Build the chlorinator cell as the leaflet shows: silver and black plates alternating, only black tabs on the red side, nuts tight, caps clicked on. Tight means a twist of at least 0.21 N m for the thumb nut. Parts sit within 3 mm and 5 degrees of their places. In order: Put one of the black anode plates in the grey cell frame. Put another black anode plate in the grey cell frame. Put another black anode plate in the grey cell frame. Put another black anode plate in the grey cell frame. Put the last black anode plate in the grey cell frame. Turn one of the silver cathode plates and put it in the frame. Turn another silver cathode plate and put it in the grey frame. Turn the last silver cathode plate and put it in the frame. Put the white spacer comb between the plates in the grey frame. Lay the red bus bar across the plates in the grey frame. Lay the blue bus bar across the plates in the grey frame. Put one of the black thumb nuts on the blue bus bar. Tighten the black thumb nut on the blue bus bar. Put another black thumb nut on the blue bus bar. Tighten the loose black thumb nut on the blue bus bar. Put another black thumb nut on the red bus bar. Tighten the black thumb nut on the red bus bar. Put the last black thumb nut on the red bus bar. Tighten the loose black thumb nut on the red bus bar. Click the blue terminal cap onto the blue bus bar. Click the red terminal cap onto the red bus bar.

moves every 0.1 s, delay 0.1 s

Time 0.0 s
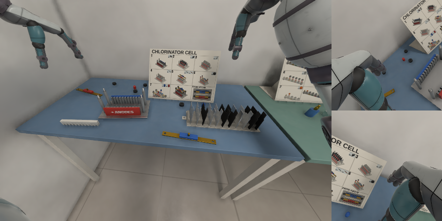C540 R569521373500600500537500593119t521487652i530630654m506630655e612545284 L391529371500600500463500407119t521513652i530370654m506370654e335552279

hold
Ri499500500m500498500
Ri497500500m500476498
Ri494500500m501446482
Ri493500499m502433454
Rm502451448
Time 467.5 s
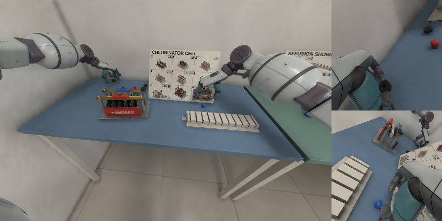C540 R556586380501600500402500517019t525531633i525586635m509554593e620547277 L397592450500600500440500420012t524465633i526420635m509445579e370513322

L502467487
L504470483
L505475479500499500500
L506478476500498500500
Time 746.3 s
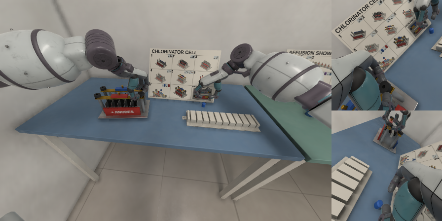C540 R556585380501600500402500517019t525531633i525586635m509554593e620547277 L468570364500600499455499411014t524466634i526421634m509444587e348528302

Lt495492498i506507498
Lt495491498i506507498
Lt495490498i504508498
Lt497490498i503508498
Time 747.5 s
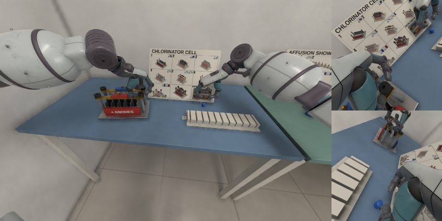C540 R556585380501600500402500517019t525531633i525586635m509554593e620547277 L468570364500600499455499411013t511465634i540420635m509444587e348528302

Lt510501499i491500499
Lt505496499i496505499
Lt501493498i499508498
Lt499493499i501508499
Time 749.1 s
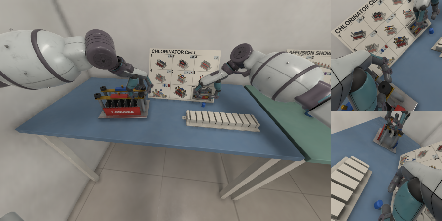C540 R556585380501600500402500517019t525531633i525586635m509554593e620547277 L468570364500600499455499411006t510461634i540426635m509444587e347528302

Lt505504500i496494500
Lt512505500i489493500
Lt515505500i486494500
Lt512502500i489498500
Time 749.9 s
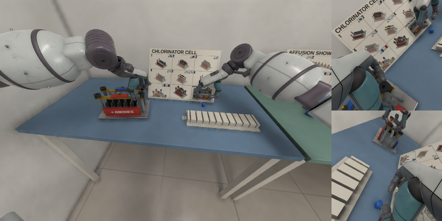C540 R556585380501600500402500517019t525531633i525586635m509554593e620547277 L468570364500600499455499411015t525467633i527419634m509444587e348528302

Lt498494499i502505499
Lt497494499i504505499
Lt496493498i505505498
Lt495493498i505506498
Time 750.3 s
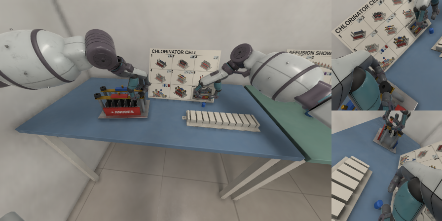C540 R556585380501600500402500517019t525531633i525586635m509554593e620547277 L468570364500600499455499411012t523465634i528421635m509444587e347528302

Lt494492498i505507498
Lt495491498i504508498
Lt496490498i503508498
Lt498491498
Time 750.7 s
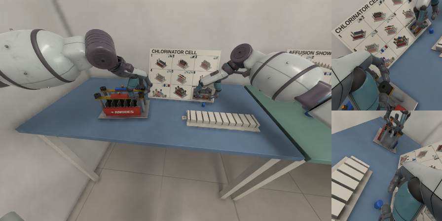C540 R556585380501600500402500517019t525531633i525586635m509554593e620547277 L468570364500600499455499411009t515463633i536424635m509444587e347528302

Lt496498500i503500500
Lt496501500i504497500
Lt497503500i503496500
Lt503504500i499494500
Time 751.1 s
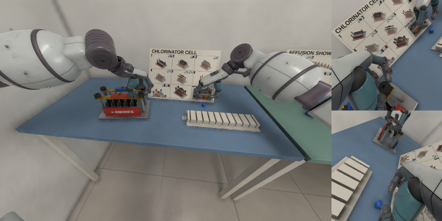C540 R556585380501600500402500517019t525531633i525586635m509554593e620547277 L468570364500600499455499411006t509461634i541425635m509444587e347528302

Lt510505500i492493500
Lt515505500i487494500
Lt514504500i487496500
Lt508500499i492501499
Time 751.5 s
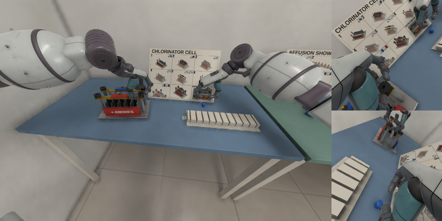C540 R556585380501600500402500517019t525531633i525586635m509554593e620547277 L468570364500600499455499411016t517467634i535417635m509444587e348528302

Lt503496499i496506499
Lt501493498i499509498
Lt500493499i501508499
Lt499494499
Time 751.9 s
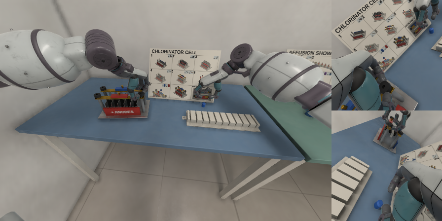C540 R556585380501600500402500517019t525531633i525586635m509554593e620547277 L468570364500600499455499411014t525466633i526421634m509444587e347528302

Lt498494499i503505499
Lt496493498i504505498
Lt494492498i505506498
Lt494492498i506507498
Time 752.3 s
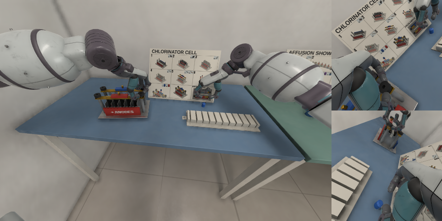C540 R556585380501600500402500517019t525531633i525586635m509554593e620547277 L468570364500600499455499411012t522465634i530421635m509444587e348528302

Lt494491498i505508498
Lt496490498i504508498
Lt497490498i502507498
Lt497497500i503502500
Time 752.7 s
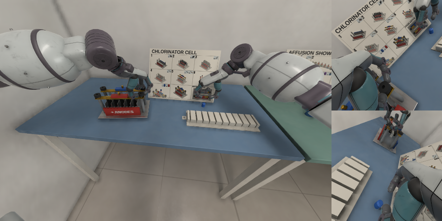C540 R556585380501600500402500517019t525531633i525586635m509554593e620547277 L468570364500600499455499411008t512462634i538425635m509444587e347528302

Lt496500500i503498500
Lt496502500i503496500
Lt500503500i501495500
Lt507504499i495494500
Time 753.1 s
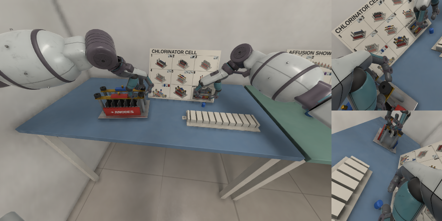C540 R556585380501600500402500517019t525531633i525586635m509554593e620547277 L468570364500600499455499411009t508462634i542423635m509444587e348528302

Lt513505500i488494500
Lt515504500i486495500
Lt511502500i490499500
Lt505498499i495504499
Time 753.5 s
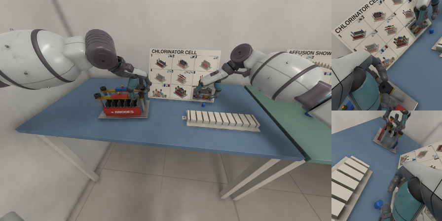C540 R556585380501600500402500517019t525531633i525586635m509554593e620547277 L468570364500600499455499411017t522468634i529416635m509444587e348528302

Lt502494498i499508498
Lt500492498i500508498
Lt499493499i501506499
Lt498494499i503505499
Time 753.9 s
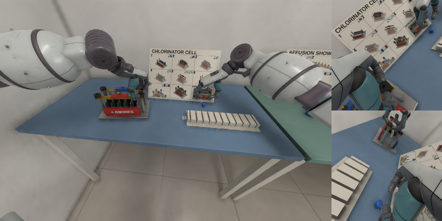C540 R556585380501600500402500517019t525531633i525586635m509554593e620547277 L468570364500600499455499411013t525466633i526421634m509444587e348528302

Lt496494498i504506498
Lt495493498i505506498
Lt495492498i505507498
Lt495492498i505507498
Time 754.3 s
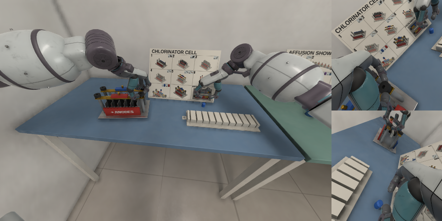C540 R556585380501600500402500517019t525531633i525586635m509554593e620547277 L468570364500600499455499411012t520465633i531422635m509444587e347528302

Lt495491498i504508498
Lt497491498i503507498
Lt498491498i501507498
Lt496499500i503499500
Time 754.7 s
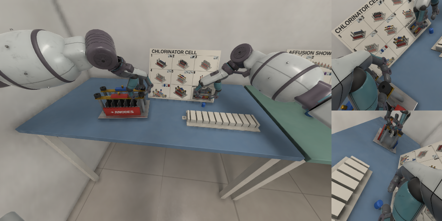C540 R556585380501600500402500517019t525531633i525586635m509554593e620547277 L468570364500600499455499411006t512461633i539426635m509444587e348528302

Lt495502500i503496500
Lt498504500i503495500
Lt504505500i498494500
Lt511505500i491494500
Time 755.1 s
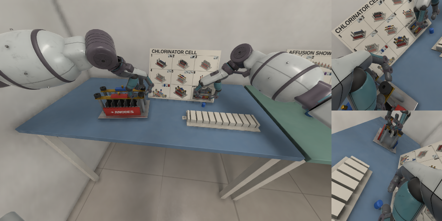C540 R556585380501600500402500517019t525531633i525586635m509554593e620547277 L468570364500600499455499411010t508463633i542422635m509444587e348528302

Lt515505500i486494500
Lt513502500i488497500
Lt508499499i493502499
Lt503495499i498506499
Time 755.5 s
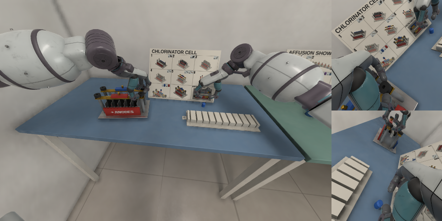C540 R556585380501600500402500517019t525531633i525586635m509554593e620547277 L468570364500600499455499411018t524468633i528416635m509444587e348528302

Lt501493499i500509499
Lt499493499
Lt498494499i501505499
Lt497494498i503505498
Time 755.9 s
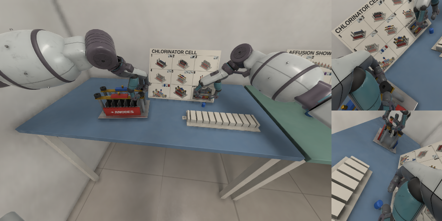C540 R556585380501600500402500517019t525531633i525586635m509554593e620547277 L468570364500600499455499411013t525465634i527421635m509444587e347528302

Lt496494498i505506498
Lt495493498i506506498
Lt494492498i505507498
Lt494491498i504507498
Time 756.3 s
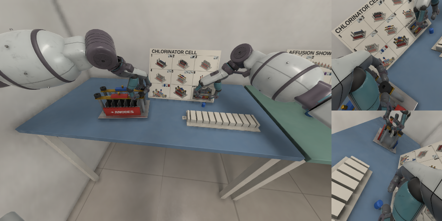C540 R556585380501600500402500517019t525531633i525586635m509554593e620547277 L468570364500600499455499411011t519465633i533423635m509444587e347528302

Lt496490498i503507498
Lt498491498i502507498
L500501501t496498500i503501500
Lt496501500i504497500
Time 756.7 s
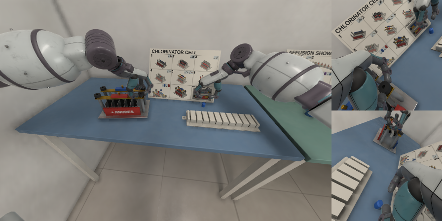C540 R556585380501600500402500517019t525531633i525586635m509554593e620547277 L468570364500600499455499411006t511461633i540426634m509444587e348528302

Lt496502500i503496500
Lt501504500i500495500
Lt508505500i493494500
Lt514505500i487493500
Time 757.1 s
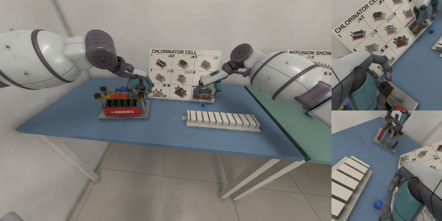C540 R556585380501600500402500517019t525531633i525586635m509554593e620547277 L468570364500600499455499411011t509464633i542422635m509444587e348528302

Lt515504500i486495500
Lt510501500i491500500
Lt504497499i496505499
Lt501493499i499508499
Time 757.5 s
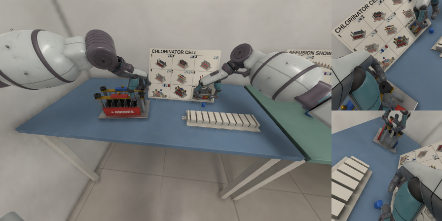C540 R556585380501600500402500517019t525531633i525586635m509554593e620547277 L468570364500600499455499411017t525468633i527417635m509444587e348528302

Lt500493498i501508498
Lt499494499
Lt498494499i503505499
Lt497494498i504505498
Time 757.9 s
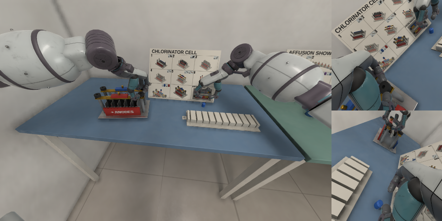C540 R556585380501600500402500517019t525531633i525586635m509554593e620547277 L468570364500600499455499411013t524466634i527421634m509444587e348528302

Lt495493498i505506498
Lt494492498i505507498
Lt494491498i505507498
Lt495490498i504508498
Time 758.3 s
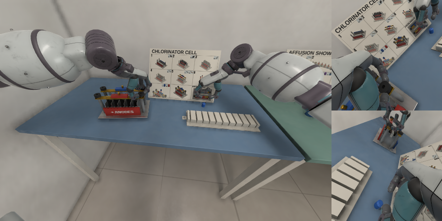C540 R556585380501600500402500517019t525531633i525586635m509554593e620547277 L468570364500600499455499411011t517465634i534423635m509444587e348528302

Lt497490498i503507498
Lt496496500i503502500
Lt496499500i503499500
Lt496502500i503496501
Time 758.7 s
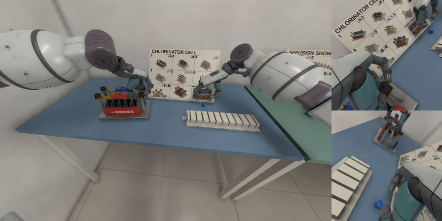C540 R556585380501600500402500517019t525531633i525586635m509554593e620547277 L468570364500600499455499411006t510462634i540426635m509444587e348528302

Lt499503499i502496500
Lt505504499i496494500
Lt512505500i489494500
Lt516504500i486494500
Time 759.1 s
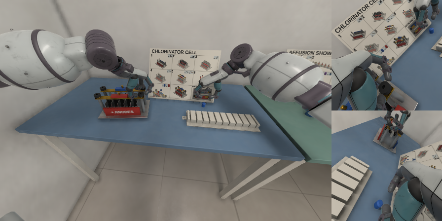C540 R556585380501600500402500517019t525531633i525586635m509554593e620547277 L468570364500600499455499411013t511465633i540420635m509444587e348528302

Lt512502500i489498500
Lt506498499i494503499
Lt502495499i498507499
Lt501493499i500508499
